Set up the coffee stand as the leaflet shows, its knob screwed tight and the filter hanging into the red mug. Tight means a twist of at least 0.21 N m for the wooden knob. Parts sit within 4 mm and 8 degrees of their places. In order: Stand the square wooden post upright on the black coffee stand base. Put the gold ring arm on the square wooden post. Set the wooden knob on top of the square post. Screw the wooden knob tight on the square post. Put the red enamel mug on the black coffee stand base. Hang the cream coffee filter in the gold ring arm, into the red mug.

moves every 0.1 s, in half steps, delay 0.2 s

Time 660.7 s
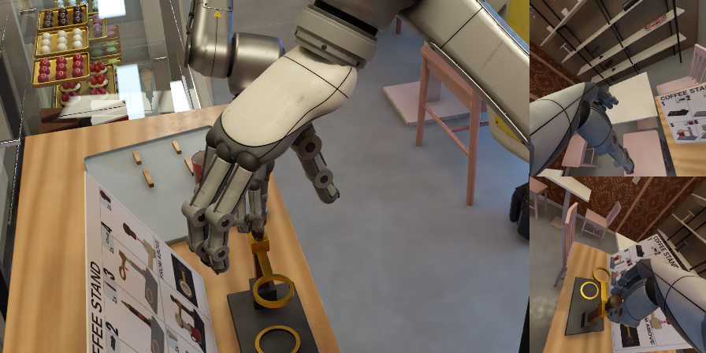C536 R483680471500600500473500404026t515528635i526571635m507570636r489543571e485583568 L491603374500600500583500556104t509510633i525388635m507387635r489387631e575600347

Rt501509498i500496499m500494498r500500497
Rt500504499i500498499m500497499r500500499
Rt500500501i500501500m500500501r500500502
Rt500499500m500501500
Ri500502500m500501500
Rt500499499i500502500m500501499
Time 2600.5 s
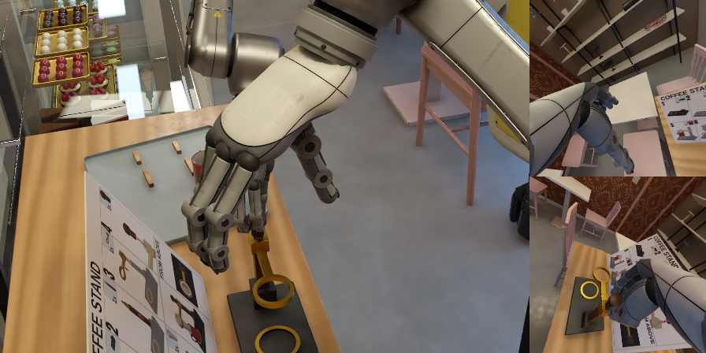C536 R483680471500600500473500404021t516532634i526569635m507570634r489543566e485583568 L491603375500600500583500556104t509510633i525388635m507387635r489387631e575600347

Rt501511497i499495498m500496498r500500499
Rt500501500i501500500m501500500r500499502
Rt500499500i500501500m501501500
Rm500501500
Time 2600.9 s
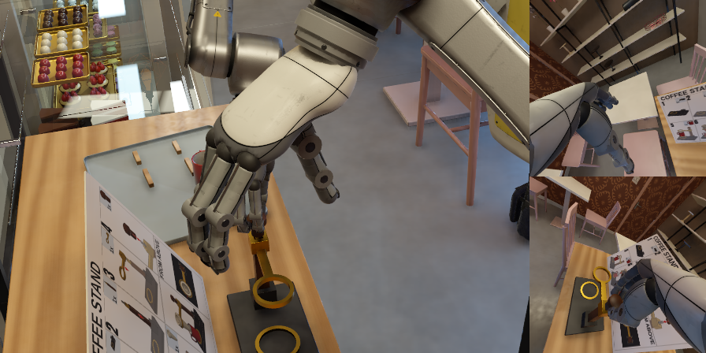C536 R483680471500600500473500404022t515531634i526569635m507570635r489544563e485583568 L491603374500600500583500556104t509510633i525388635m507387635r489387631e575600347

Rt500500499i499501500
Rt500500499i500501500m500501500
Rt499496500i500505500m500505500
Rt499495500i500506500m500506500r500500503
Rm500504500r500500504
Rt500498500r500500504
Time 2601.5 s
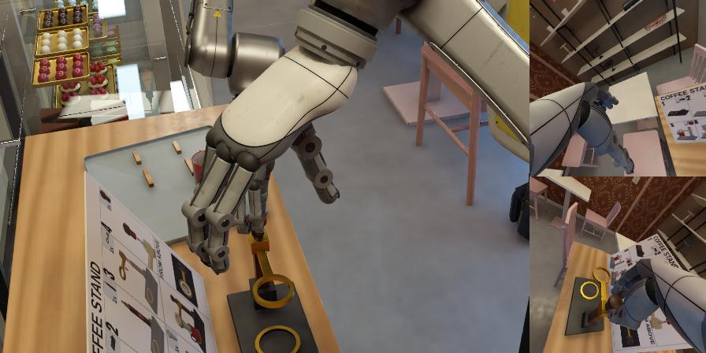C536 R483680471500600500473500404030t515527634i526573635m507574635r489543566e485583568 L491603374500600500583500556104t509510633i525388635m507387635r489387631e575600347

Rr500500503
hold
hold
hold
Rt500503500i500497500m500498500
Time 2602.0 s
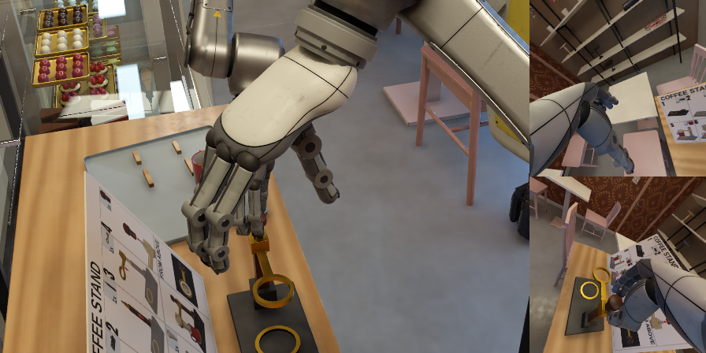C536 R483680471500600500473500404036t514524634i526577635m507577635r489543571e485583568 L491603375500600500583500556104t509510633i525388635m507387635r489387631e575600347

Rt501504500i500495500m500496500
Ri500495500
Rt500503500i500495500m500496500
Rt500503501i500496500m500496501
hold
Rt500499500i500499500m500501500
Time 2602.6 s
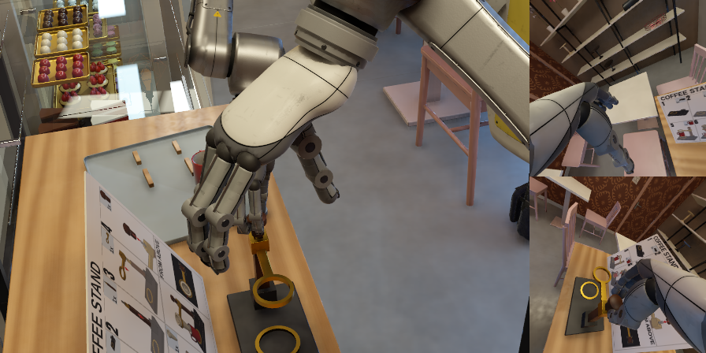C536 R483680471500600500473500404027t515528634i526570635m507572635r489543571e485583568 L491603374500600500583500556104t509510633i525388635m507387635r489387631e575600347

Rt501508498i499496499m500497498r500500499
Rt501516495i499492498m499493497r500500497
Rt501516495
Rt501517495i499490497m500492497r500500497
Rt501516496m500493498r500500497
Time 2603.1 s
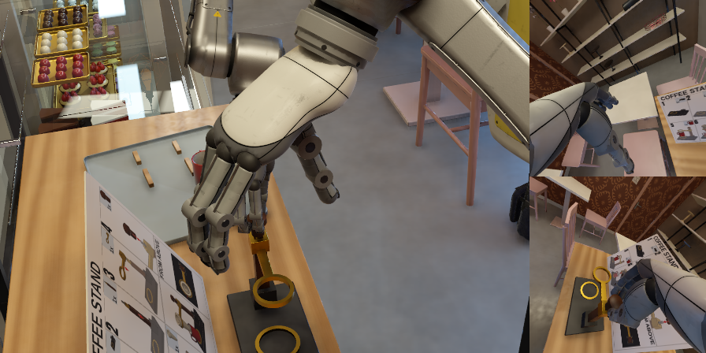C536 R483680471500600500473500404022t515531634i526569635m506570635r489543569e485583568 L491603374500600500583500556104t509510633i525388635m507387635r489387631e575600347

Rt501516496r500500497
Rt501516496r500501497
Rt501515496i498492498r500501497
Rt500508498i499496499m500497499r500500499
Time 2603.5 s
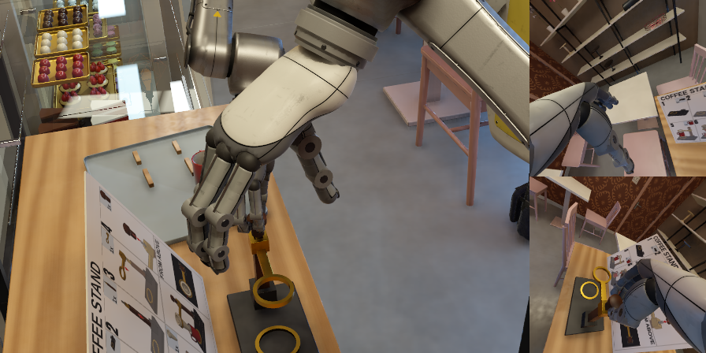C536 R483680471500600500473500404022t515531634i526568635m506569635r489544565e485583568 L491603374500600500583500556104t509510633i525388635m507387635r489387631e575600347

Rt500500499i501500500m501500500r500499502
Rt500499500i501500500m500501500
Ri500501500
Rt500499500m500501500
Ri499502500m500502500
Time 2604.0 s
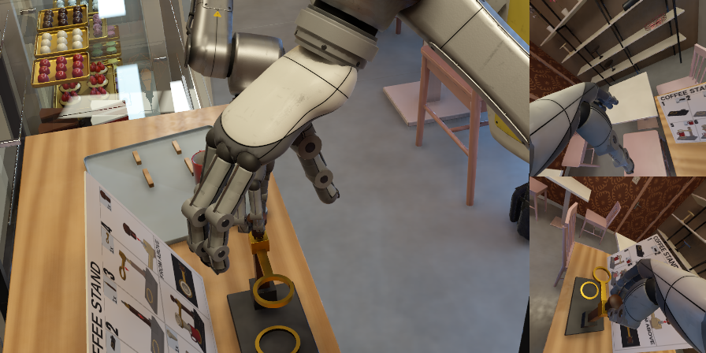C536 R483680471500600500473500404025t515529634i527569636m507570635r489543566e485583568 L491603374500600500583500556104t509510633i525388635m507387635r489387631e575600347

Rt499496500i500505500m500505500
Rt499496500i500506500m500506500r500500503
Rm500504500r500500504
Rt500499500r500500504
Rr500500503
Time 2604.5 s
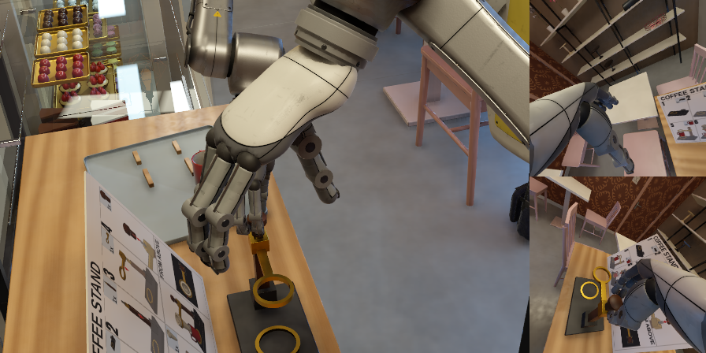C536 R483680471500600500473500404035t514525634i526576636m507576635r489543568e485583568 L491603374500600500583500556104t509510633i525388635m507387635r489387631e575600347

hold
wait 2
Rt500503500i499495500m500497500
Rt501504500i499494500m500495500
Rt501504500i500494500
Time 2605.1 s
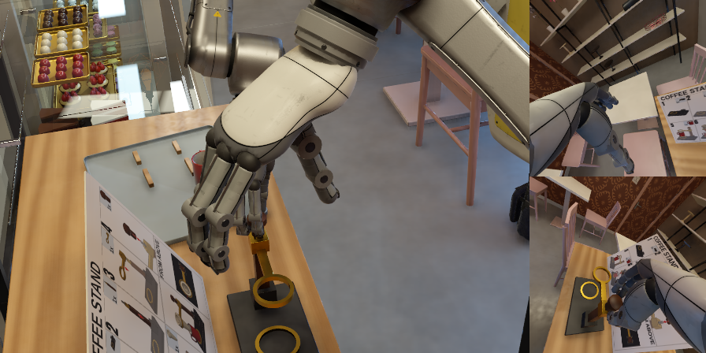C536 R483680471500600500473500404036t514525634i526576636m507576635r489543571e485583568 L491603374500600500583500556104t509510633i525388635m507387635r489387631e575600347

Rt501504500m500495500
hold
Rt500499500i500498499m501500500
Rt500508498i499494498m500497498r500501499
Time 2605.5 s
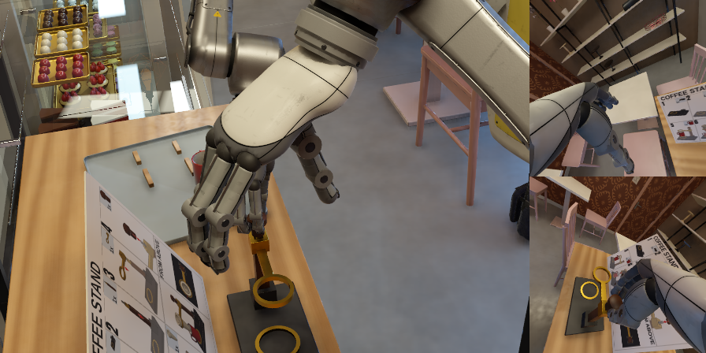C536 R483680471500600500473500404024t515530634i526569635m507570635r489544571e485583568 L491603374500600500583500556104t509510633i525388635m507387635r489387631e575600347

Rt501517495i498490497m500493497r500500497
Rt502520494i498490497m499491496
Rt501515496i499492498m499494498r500500497
Rt501515496i499491498m499494498r500500497
Rt501515496m500494498r500500497
Rt501515496r500501497
Rt501514496i499492497r500501497
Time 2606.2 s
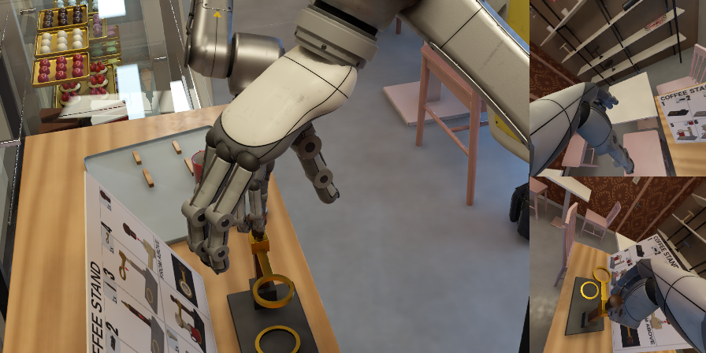C536 R483680471500600500473500404022t515531634i526568635m506569634r489543566e485583568 L491603375500600500583500556104t509510633i525388635m507387635r489387631e575600347

Rt500513497i499493498m500495499r500501497
Rt500507498i499496499m500498499r500500499
Rt500501500i499500500m500500499r500499502
Rt500499500m500501500
Ri500501500
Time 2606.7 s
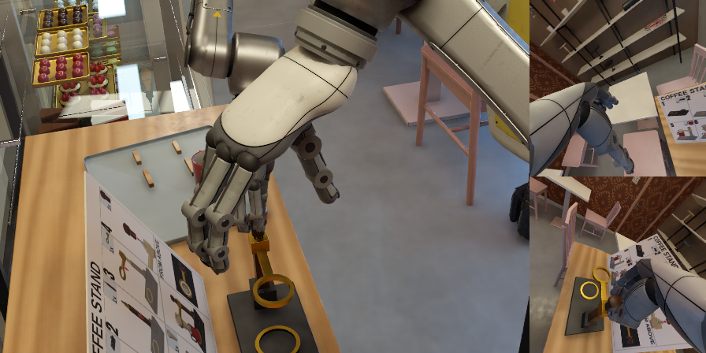C536 R483680471500600500473500404022t515530634i526568635m507569635r489544563e485583568 L491603374500600500583500556104t509510633i525388635m507387635r489387631e575600347

Rt500499500m500501500
Ri500501500m500501500
Rt499496500i500505500m500505500
Rt499495500i500507500m500505500r500500503
Rt499496500r500500505
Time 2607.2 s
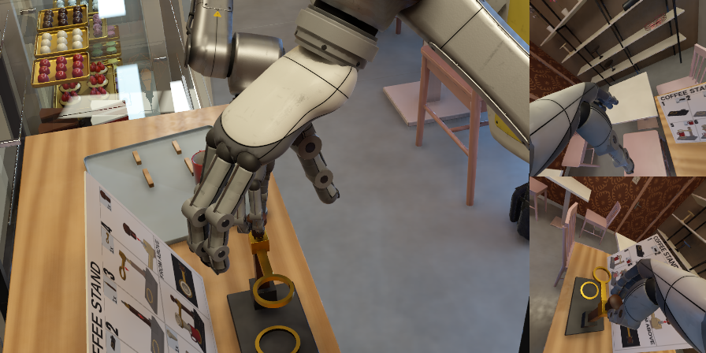C536 R483680471500600500473500404028t515528634i526571636m507572635r489543565e485583568 L491603374500600500583500556104t509510633i525388635m507387635r489387631e575600347

Rt500499500
Rm500501501r500500503
hold
hold
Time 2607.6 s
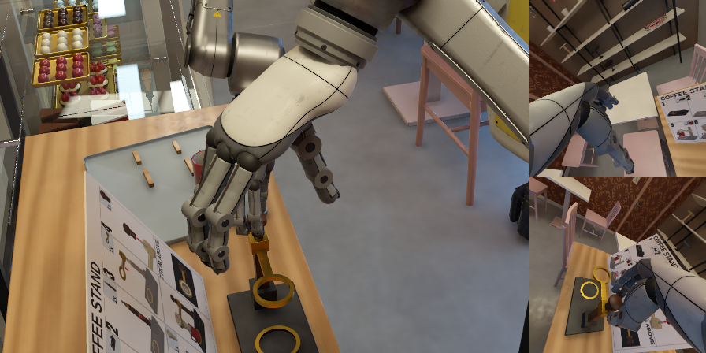C536 R483680471500600500473500404036t514524634i526577636m507577636r489543571e485583568 L491603374500600500583500556104t509510633i525388635m507387635r489387631e575600347

Rr500500501
Rt500503501i500496500m500496500
Rt501504501i500494500m500494500
Rt501505500i500494500
Rt501506500i500495500m500495500
Rt501507498i499497499m500497499r500500499
Rt501515496i499493498m500493497r500500497
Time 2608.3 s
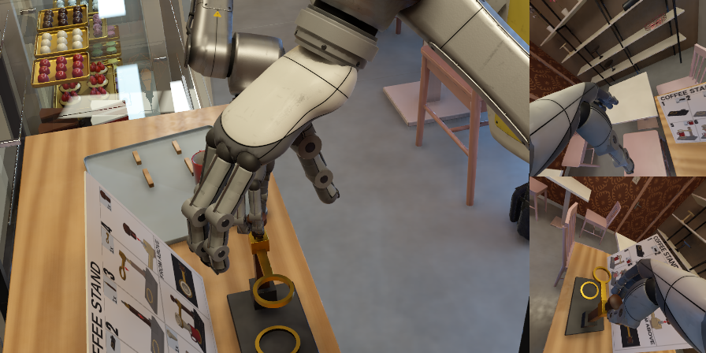C536 R483680471500600500473500404027t515528634i526571636m507571636r489543571e485583568 L491603374500600500583500556104t509510633i525388635m507387635r489387631e575600347

Rt502522493i498490497m500490496
Rt502520494i499491497r500500497
Rt501519494i499491497r500500497
Rt501518495r500500497
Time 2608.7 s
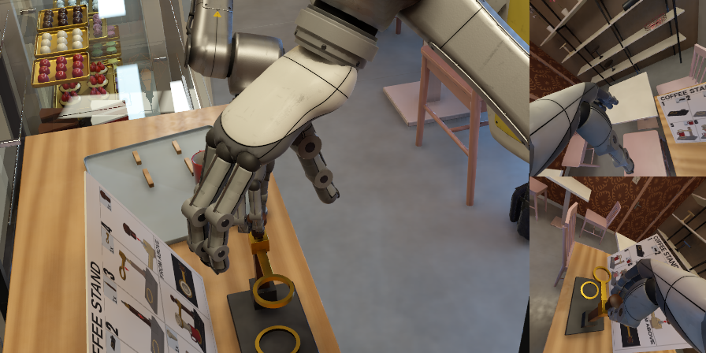C536 R483680471500600500473500404022t515531634i526569635m507569635r489543568e485583568 L491603375500600500583500556104t509510633i525388635m507387635r489387631e575600347

Rt501517495i499492498m499492497r500501497
Rt501516495i498493498r500501497
Rt501515496m499493497r500501497
R504498499500508500500t501514496i499494498r500501497
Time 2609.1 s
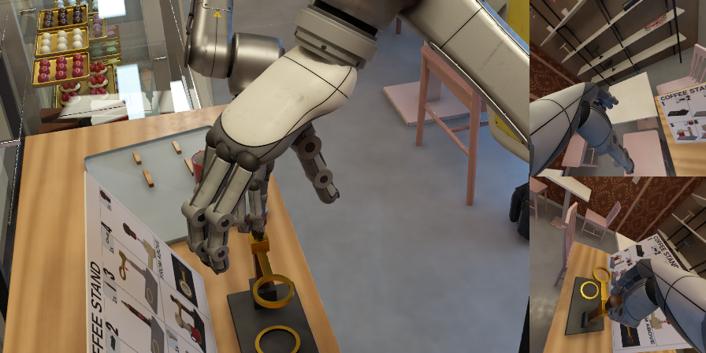C536 R483680471500600500473500404022t515531634i526569635m506569635r489544564e485583568 L491603375500600500583500556104t509510633i525388635m507387635r489387631e575600347

R504500499500524500500t501514496
R507502500503548501500t500514496r500501498
R504502499503574501500t500515496r500501499e475526471
R502500499501592502500t500516496i498493499r500501499
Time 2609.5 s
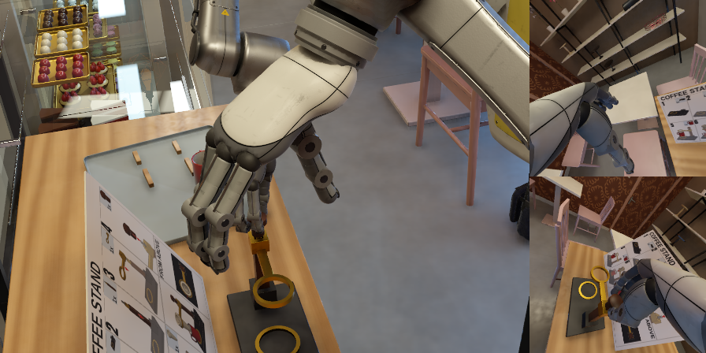C536 R483680471500600500457500410022t515531634i526569635m506569635r489545561e484584567 L491603375500600500583500556104t509510633i525388635m507387635r489387631e575600347

R502500499499604503500t500516495i498493498
R502502496499608503500t500516496e448524383
R502502496501610502500t500515496
R503500498504612502500t500515496e461518360
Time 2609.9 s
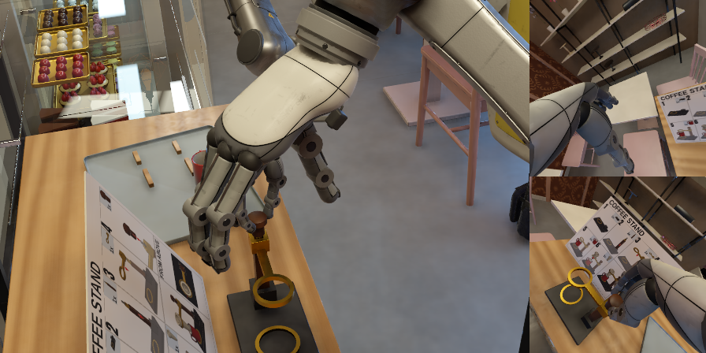C536 R483680471501600499413500451022t515532634i525569635m506569635r489546560e479588559 L491603375500600500583500556104t509510633i525388635m507387635r489387631e575600347

R506502498504612502500t500515496m501494498
R506502498504610502500t500515496e481528390
R506502501504610499500t500515496e492512406
R506502501503610498500t499515496e501488420
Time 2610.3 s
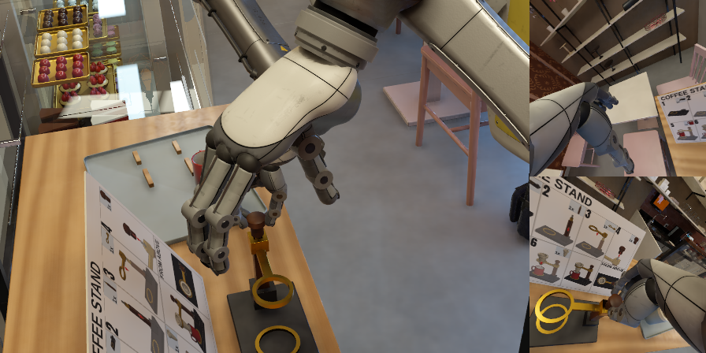C536 R483680471500600499404500528022t515531634i525569635m506569635r489546560e471593534 L491603374500600500583500556104t509510633i525388635m507387635r489387631e575600347

R504500499502612499500t499515496e505486436
R502500499503612501500t499515496
R502502499502612499500t499514496
R501502502499612498500t499514496e494532506
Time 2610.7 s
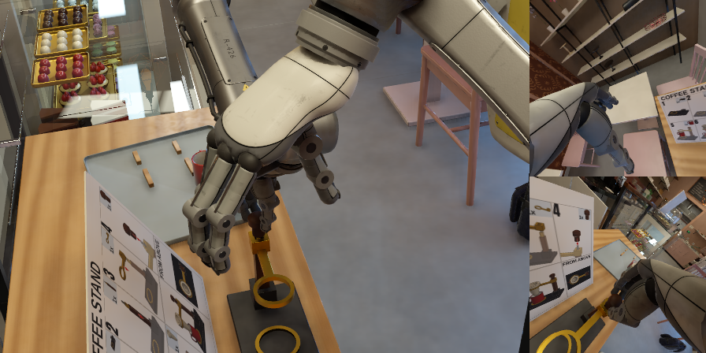C536 R483680471500600500453500589022t515531634i526569635m507569635r489546560e470592519 L491603374500600500583500556104t509510633i525388635m507387635r489387631e575600347

R501502502499610498500t499514496
R503502501499610498500t499514496
R503502501499610498500t499514496i499493499
R503502501499612498500t499514496
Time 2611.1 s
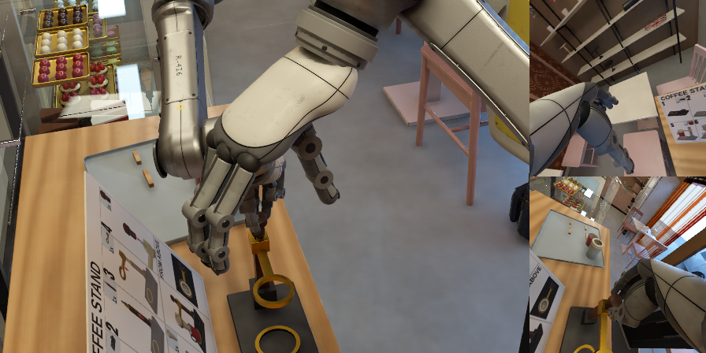C536 R483681471500600500531500595022t515531634i526569635m507569635r489546560e469597520 L491603374500600500583500556104t509510633i525388635m507387635r489387631e575600347

R503502501499612498500t499514496
R501502502499606498500t499513496
R501502502499586498500t498512497i499494498m499494498
R503502501497562499500t499508498i499496499m500496499
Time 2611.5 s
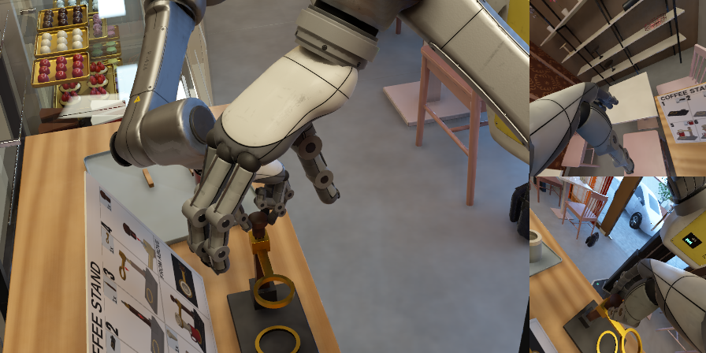C536 R483681471500600501590500544022t515531634i526569636m507569635r489546560e469602532 L491603374500600500583500556104t509510633i525388635m507387635r489387631e575600347

R502500499497534499500t500502500i500499500m500499500
R502500499499514498500t500499500i500501500m500501500
R503500498500502500500m500501500
R504500499500494500500i500501500m500501500
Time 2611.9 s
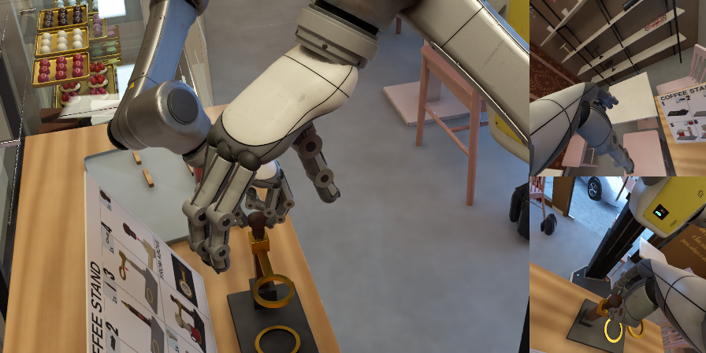C536 R483681471501600500600499508024t515530634i526570636m507570635r489546560e471603543 L491603375500600500583500556104t509510633i525388635m507387635r489387631e575600347

R504498502500480500500t500499500i500501500m500501500
R505496504500460500500t500497500i500504500m500504500
R504496502498432501500t499495500i500506500m500506500r500499504
R504496499500410500500r500497507
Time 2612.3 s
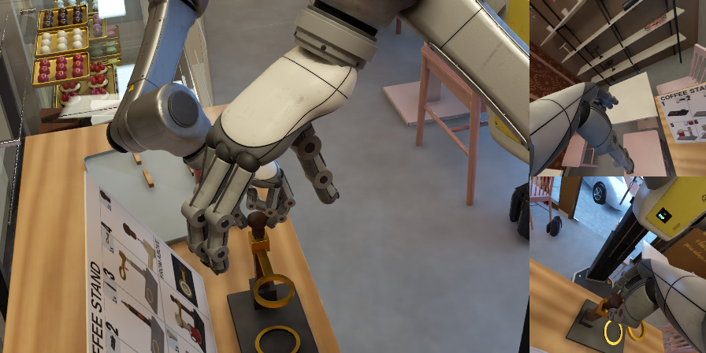C536 R483681471501600500597500522028t515528634i526572636m507572635r489546560e470603541 L491603375500600500583500556104t509510633i525388635m507387635r489387631e575600347

R503498498501400502500t500498500r500497507
R503498498501398502500r500499506e497484427
R503498501503398501500i499500500r500500504
R503496501503398501500
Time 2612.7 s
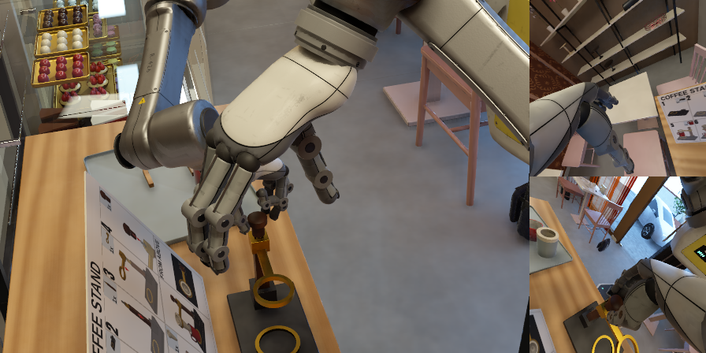C536 R483681471501600499561500579036t514525634i526577636m507577635r489543568e469602528 L491603374500600500583500556104t509510633i525388635m507387635r489387631e575600347

R502498499501398502500e507462449
R502498499501398502500r500500501e510452457
R503496501501398502500
R503496501501398502500
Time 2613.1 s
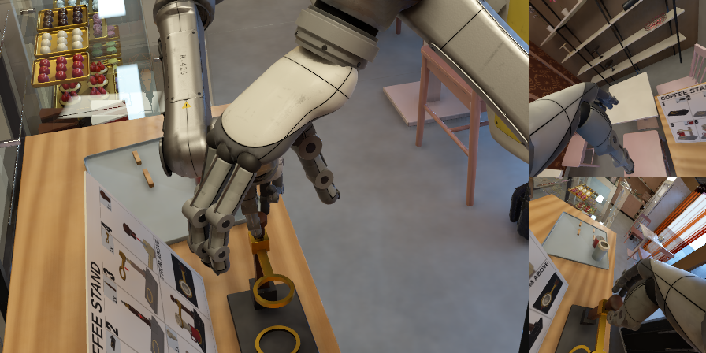C536 R483681471501600500502500600036t514525634i525577636m507577635r489543571e469597520 L491603374500600500583500556104t509510633i525388635m507387635r489387631e575600347

R503496501499398503500e508466502
R503496501499398503500
R503496501501398502500
R503498501500400500500
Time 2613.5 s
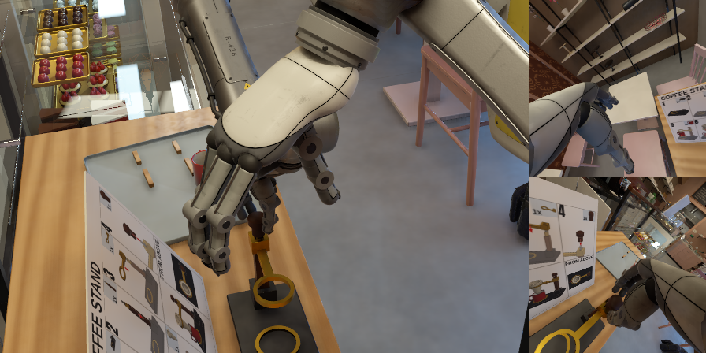C536 R483680471500600500434500575036t514525634i525577636m507577635r489543571e471589518 L491603374500600500583500556104t509510633i525388635m507387635r489387631e575600347

R503498501500400500500
R502498503500400500500
R504496502498398501500
R504496502497404499500
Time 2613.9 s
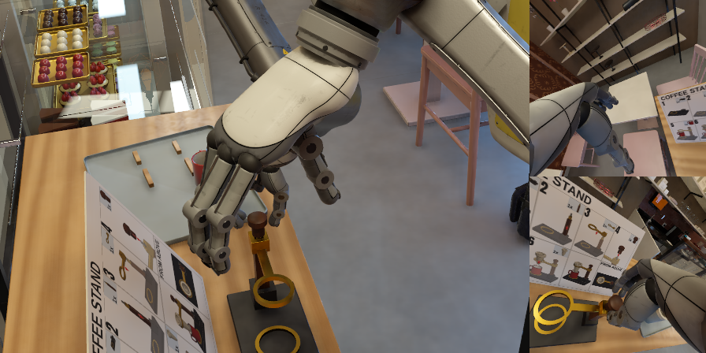C536 R483681471500600501400500502036t514525634i525577636m507577635r489543571e473583533 L491603374500600500583500556104t509510633i525388635m507387635r489387631e575600347

R504498502497420499500
R503498501497440499500t500503500i500497500m500498500
R503498501497464499500t501505500i500494500m500495500
R502496499497484499500
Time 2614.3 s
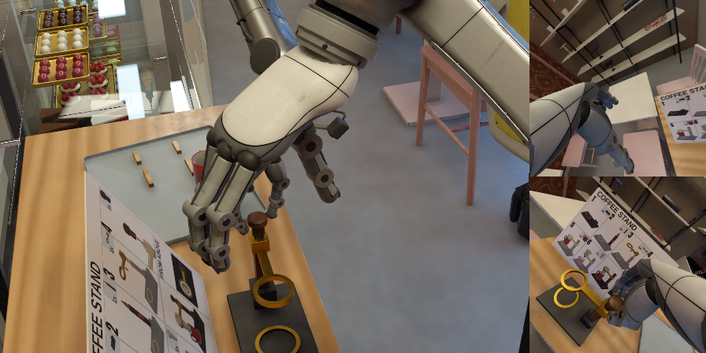C536 R483680471499600501416500447036t514525634i525576636m507577635r489543571e478581552 L491603375500600500583500556104t509510633i525388635m507387635r489387631e575600347

Rt501504500i500495500m500495500
R503498501500498500500t501504500i500497500m500496500
Rt500504499i500498499m500498499
Rt501513497i499494498m500495498r500500497
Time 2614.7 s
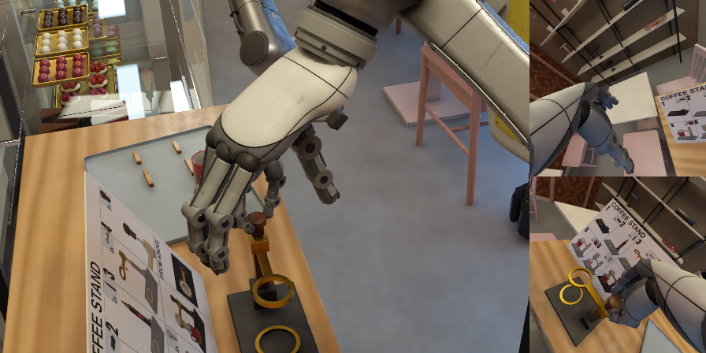C536 R483680471499600500420500440025t515529634i525570636m507571635r489543571e479581555 L491603374500600500583500556104t509510633i525388635m507387635r489387631e575600347

Rt502521493i499490496m499492496
R503498498500502500500t502520494i499489497r500500497
R503498498500518500500t502520494i499488497m500490497r500500497
R502498499500540500500t501520494i498488497m500490497r500500497e484502451
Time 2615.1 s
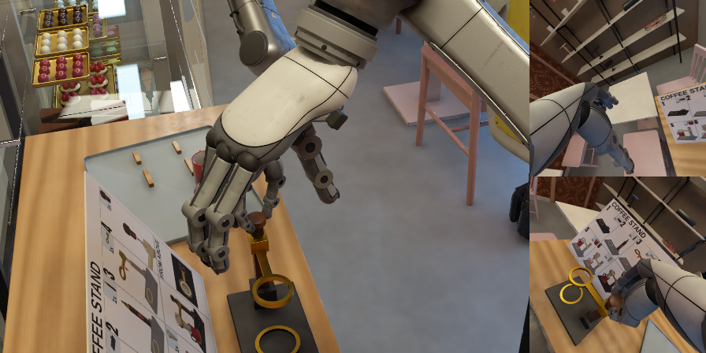C536 R483680471500600500420500440022t516532634i526570635m506570634r489543568e479581555 L491603375500600500583500556104t509510633i525388635m507387635r489387631e575600347

R503498501500570500500t501519494m500491497r500500497
R503498498500596500500t501518494i498490497m500493497r500501497
R503500498501610502500t501515496i498491498m500494498r500501497e469522376
R503500498503612501500t501514496i498492498m500495498r500501497
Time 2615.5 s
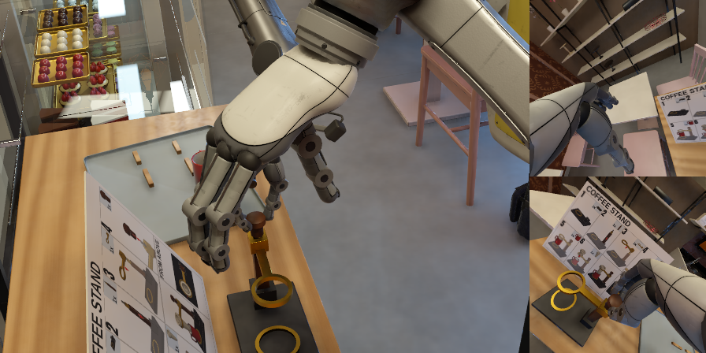C536 R483680471500600499404500473021t515532634i526569635m507569635r489543565e476582547 L491603375500600500583500556104t509510633i525388635m507387635r489387631e575600347

R504498499503614501500t501513497r500501497
R504500502503614501500t500512497i499493498m500496499e487538427
R504500502503614501500t500511497r500501499
R504500502502614499500t500511497i499494498m500497499r500502499e496520459
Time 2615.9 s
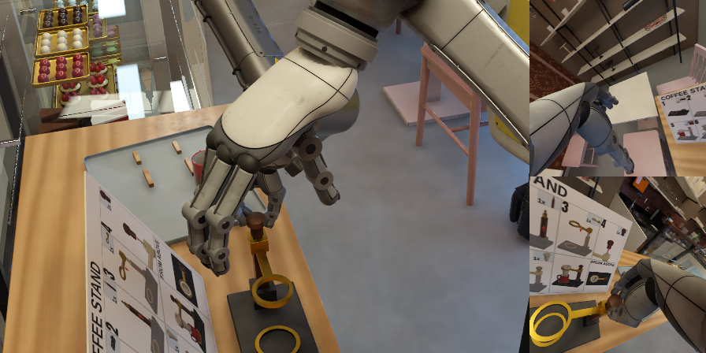C536 R483680471500600500420500559022t515531634i526569636m507569635r489545561e471589522 L491603374500600500583500556104t509510633i525388635m507387635r489387631e575600347

R504500502502614499500t500510498e499508474
R503498501500614500500t500510498i499495499
R503500501500614500500t500510498
R502500503499614498500t500510497
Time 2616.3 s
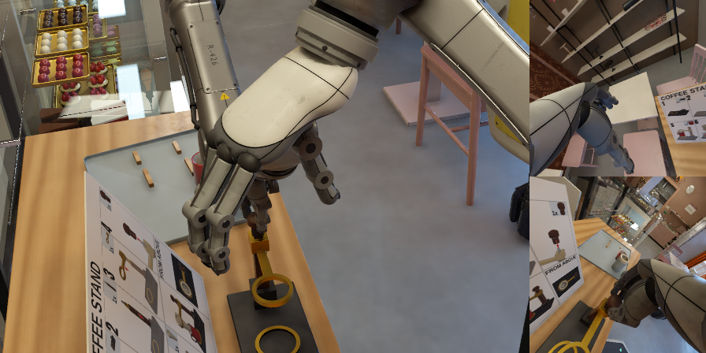C536 R483680471500600501478499598023t515531634i526569635m507569635r489547560e470591517 L491603374500600500583500556104t509510633i525388635m507387635r489387631e575600347

R502500503499614498500t500509497m500497499e494528541
R502500503499614498500t500508498
R503500501500612500500t500508498m500498499
R503500501500612500500t500510497m500497499
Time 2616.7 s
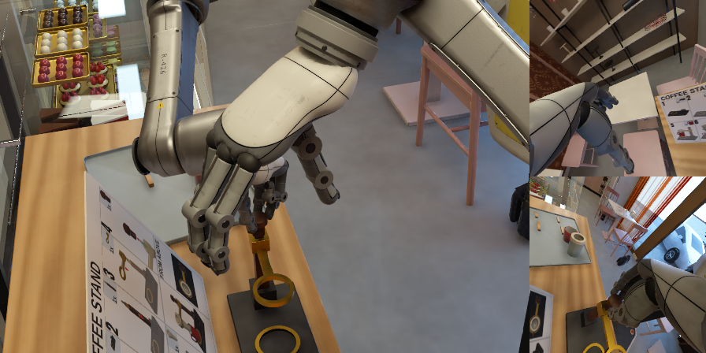C536 R483680471500600500565500576023t515531634i526569636m507570635r489547560e469598526 L491603374500600500583500556104t509510633i525388635m507387635r489387631e576600347

R503500501497598499500t500511497
R501498502497578499500t500510497
R503498501497548499500t500504499i499498499m500499499
R503500501497524499500t500499500i500500499m500500499
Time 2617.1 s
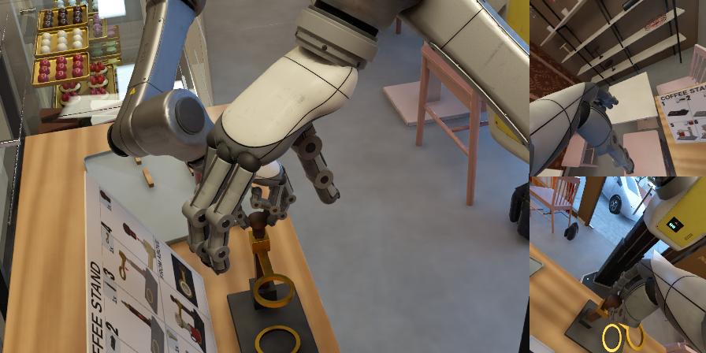C536 R483680471500600501597500523023t515531634i526569636m507570635r489547560e470600537 L491603374500600500583500556104t509510633i525388635m507387635r489387631e576600347

Ri500501500m500501500
R503498501500498500500t500499500
R503498501500480500500t500499500i500501500m500501500
R503498501500458500500t500498500i500502500m500502500
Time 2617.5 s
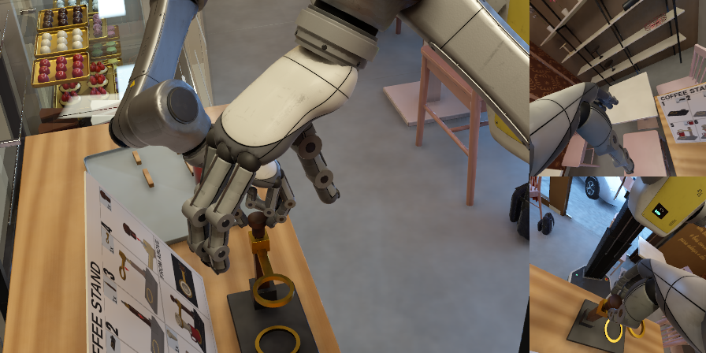C536 R483681471500600500600500508026t515529634i526570636m507571635r489547560e471601543 L491603374500600500583500556104t509510633i525388635m507387635r489387631e576600347

R503498498500430500500t499495500i500506500m500506500r500499502
R503498498500406500500i500506500r500497506
R503498498501392502500t500497500r500497507
R503496498501388502500t500500501r500498507e498486422
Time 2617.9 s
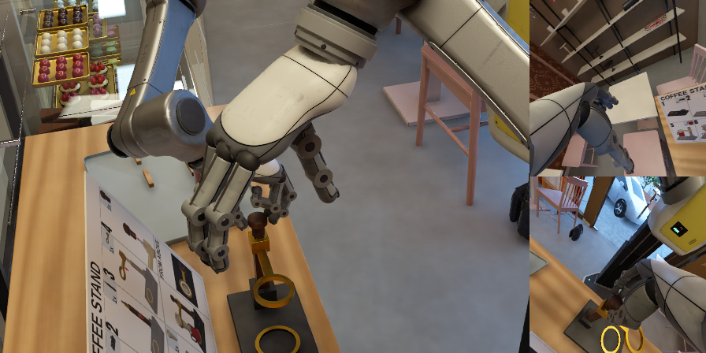C536 R483681471501600499585500552035t514525634i526575636m507576635r489546562e469601533 L491603375500600500583500556104t509510633i525388635m507387635r489387631e575600347

R504496499501388502500t500501500r500499505
R503496501502388503500r500500504
R502498499502388503500e506470452
R502498499501388502500i499500500
